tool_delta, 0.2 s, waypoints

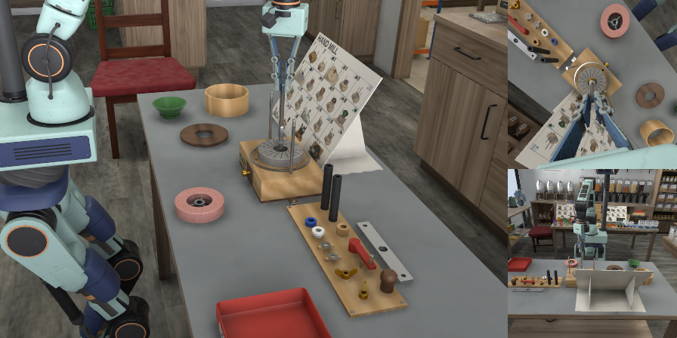R 78 457 1234, 1 100 2, -97 1 25, 9. Base. Camera 1521, 1 49 87, 100 -2 0

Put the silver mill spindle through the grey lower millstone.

R500501506500500500491 B500500500
